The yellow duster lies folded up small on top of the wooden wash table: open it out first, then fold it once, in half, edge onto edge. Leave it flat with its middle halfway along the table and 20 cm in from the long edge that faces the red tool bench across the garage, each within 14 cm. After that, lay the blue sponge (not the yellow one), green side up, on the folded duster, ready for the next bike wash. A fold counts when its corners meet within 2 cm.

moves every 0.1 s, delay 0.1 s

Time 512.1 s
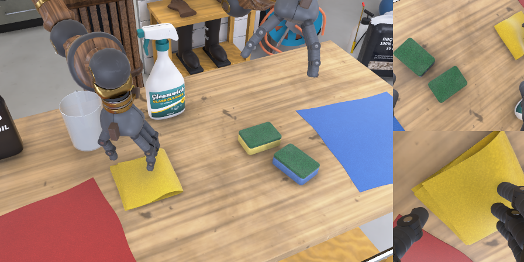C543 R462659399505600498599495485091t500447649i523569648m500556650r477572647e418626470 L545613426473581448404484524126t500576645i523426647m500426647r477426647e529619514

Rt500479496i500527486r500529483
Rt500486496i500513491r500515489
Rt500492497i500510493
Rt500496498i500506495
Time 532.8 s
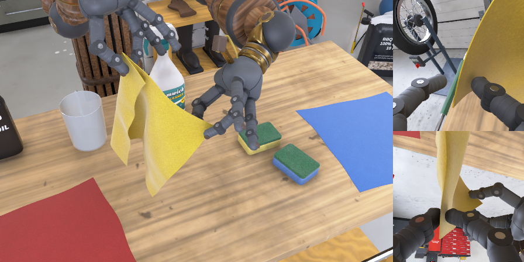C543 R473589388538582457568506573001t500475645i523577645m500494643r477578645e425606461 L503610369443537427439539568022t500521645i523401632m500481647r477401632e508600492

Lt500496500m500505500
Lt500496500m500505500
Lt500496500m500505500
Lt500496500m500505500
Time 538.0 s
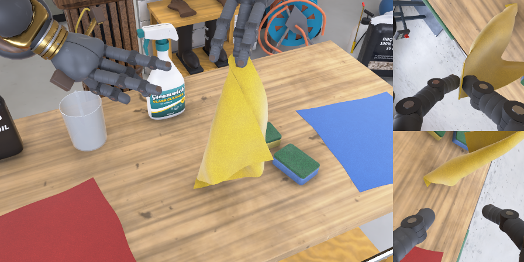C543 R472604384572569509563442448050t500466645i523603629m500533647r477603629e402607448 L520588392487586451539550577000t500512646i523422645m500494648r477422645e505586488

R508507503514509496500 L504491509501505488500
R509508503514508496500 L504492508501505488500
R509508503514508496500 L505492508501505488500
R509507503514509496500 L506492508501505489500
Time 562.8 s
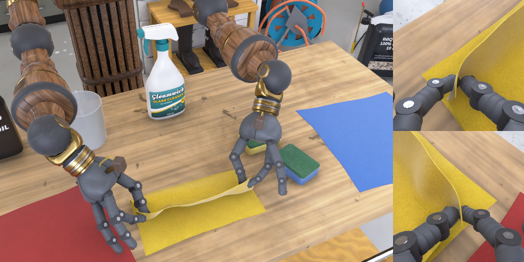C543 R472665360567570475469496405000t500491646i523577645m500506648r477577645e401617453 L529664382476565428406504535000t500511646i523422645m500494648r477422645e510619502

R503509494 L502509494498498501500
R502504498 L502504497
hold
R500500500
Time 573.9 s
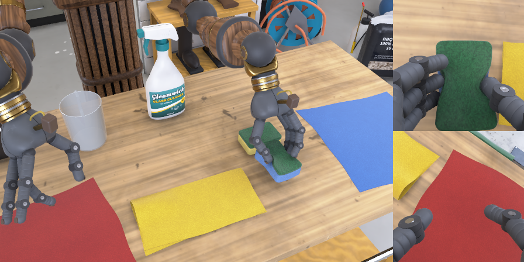C543 R440635358544582463454485413054t500463645i523603629m500535647r477603629e388623453 L545656398521580444406500466039t500534645i523480646m500477647r477475647e502630508

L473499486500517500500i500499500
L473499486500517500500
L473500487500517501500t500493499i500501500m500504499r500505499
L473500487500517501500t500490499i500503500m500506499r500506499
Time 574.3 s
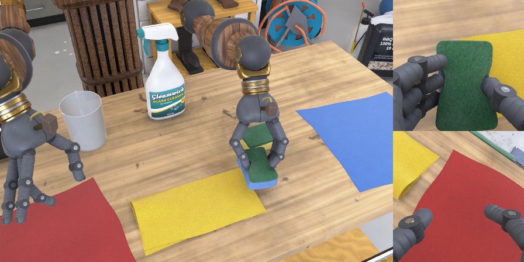C543 R440635358544582463454485413054t500463645i523603629m500535647r477603629e388623453 L532656391505580440400500491040t500535645i523479646m500477647r477475647e500627505

L473499487499517500500t500490498i500503499
L474499487500517500500
L474499486500517500500t500494499m500504499
L475500487500517501500t500496499i500499500r500504499
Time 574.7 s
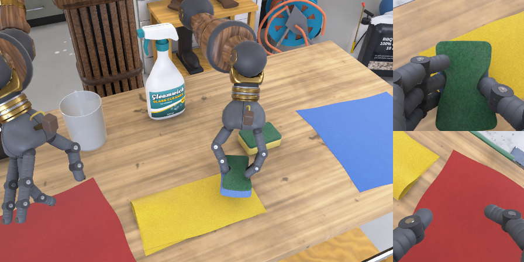C543 R440635358544582463454485413054t500463645i523603629m500535647r477603629e388623453 L520656385490580441401500517035t500531645i523482646m500478647r477477647e499621500

L477502489500516501500t500497499m500503499r500503499
L480505490500514500500t500498500i500498501
L483512491500508500500m500502500
L485518493
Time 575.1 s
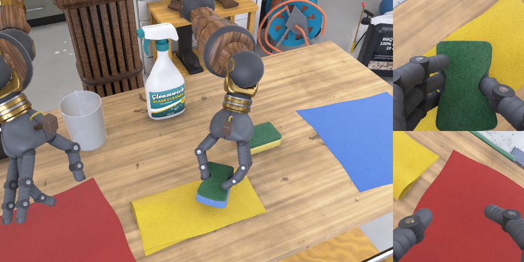C543 R440635358544582463454485413054t500463645i523603629m500535647r477603629e388623453 L511659380478580444407500536038t500533645i523481646m500478647r477476647e499613495

L489518496t500497499r500503499
L494513498
L498507499i500499500
hold
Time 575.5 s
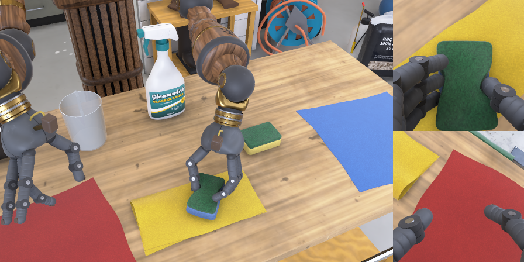C543 R440635358544582463454485413054t500463645i523603629m500535647r477603629e388623453 L508665379478580444407500536040t500535645i523480647m500477647r477476647e498611494

Lt500494500i500501500m500504499
Lt500492499m500505498r500505499
hold
Lt500499500i500493501m500497500r500498500
Lt500510500i500479501m500482501r500484501
Lt500517500i500472500m500476500r500476500
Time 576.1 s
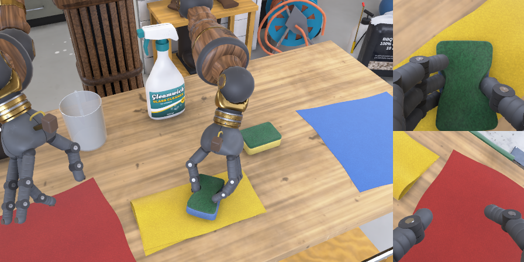C543 R440635358544582463454485413054t500463645i523603629m500535647r477603629e388623453 L508665379478580444407500536042t500535645i523477647m500475647r477474647e498611494

Lt500517499i500477499m500477499r500478499
Li500486499
Lt500505499m500494499r500495499
hold
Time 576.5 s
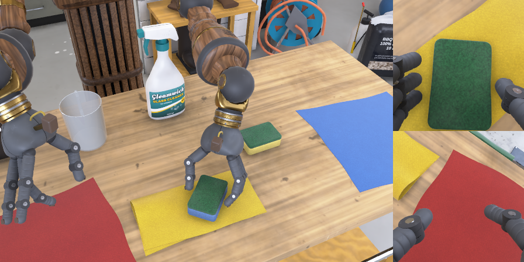C543 R440635358544582463454485413054t500463645i523603629m500535647r477603629e388623453 L508665379478580444407500536083t500551645i523452647m500450647r477450647e498611494

hold
hold
L501487502
L501473503
L504461506
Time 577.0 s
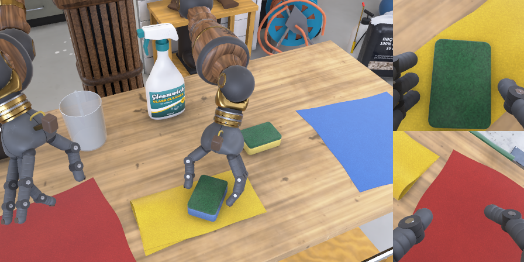C543 R440635358544582463454485413054t500463645i523603629m500535647r477603629e388623453 L508661379478580444407500536084t500552644i523450647m500450647r477450647e498613495

L507453511
L516455519
L525463526
L531471530
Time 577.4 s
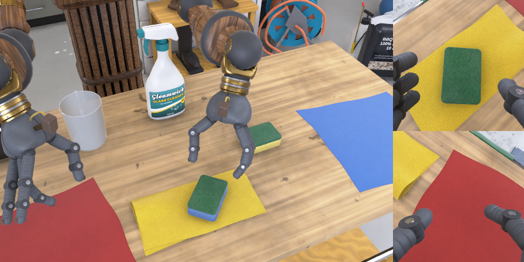C543 R440635358544582463454485413054t500463645i523603629m500535647r477603629e388623453 L513643386479580444407500536084t500552644i523450647m500450647r477450647e500617498

L534475533
L535477534
L534478533500501500500
L527482526
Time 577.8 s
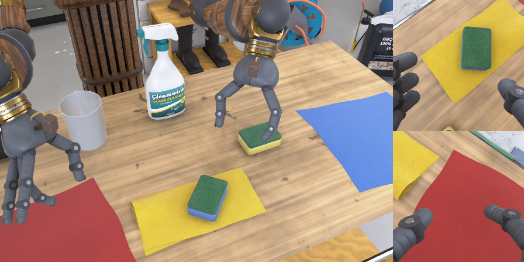C543 R440635358544582463454485413054t500463645i523603629m500535647r477603629e388623453 L528632400479580444407500536084t500552644i523450647m500450646r477450647e511622505

L519487519
L510493510
hold
L500500500
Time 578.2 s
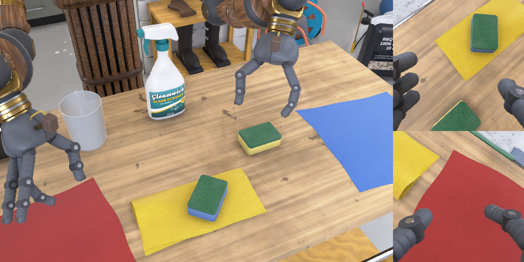C543 R440635358544582463454485413054t500463645i523603629m500535647r477603629e388623453 L535627407478580444407500536084t500552644i523450647m500450646r477450647e515622507

hold
hold
hold
hold
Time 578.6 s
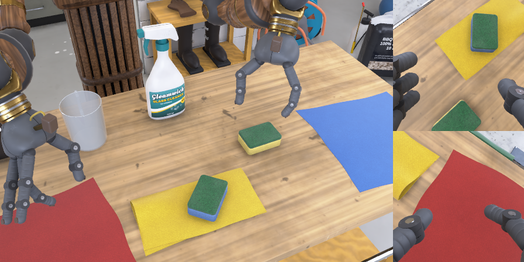C543 R440635358544582463454485413054t500463645i523603629m500535647r477603629e388623453 L535627407478580444407500536084t500552644i523450647m500450646r477450647e516622507

hold
hold
hold
hold
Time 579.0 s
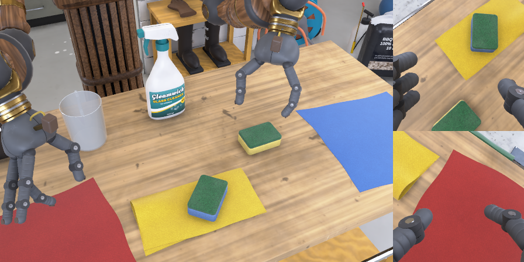C543 R440635358544582463454485413054t500463645i523603629m500535647r477603629e388623453 L535627407478580444407500536084t500552644i523450647m500450646r477450647e516622507

hold
hold
hold
hold
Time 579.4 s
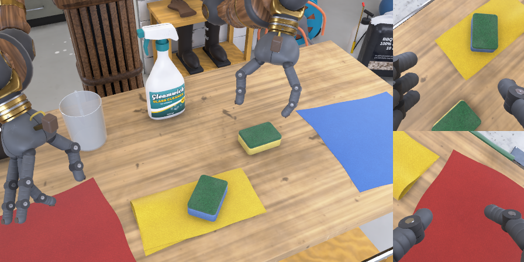C543 R440635358544582463454485413054t500463645i523603629m500535647r477603629e388623453 L535627407478580444407500536084t500552644i523450647m500450646r477450647e516622507

done
